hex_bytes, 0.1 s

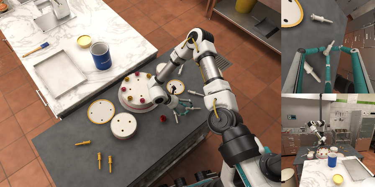R 257 1216 613, 69 72 10, 48 -35 -81, 23, tips 0 -17 199, 16 10 197, -17 9 200. Base. Camera 1258, -3 86 51, 100 3 0

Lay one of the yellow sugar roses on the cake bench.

7F378971984575A82AB398007B980784A8278087CD81E802800800800
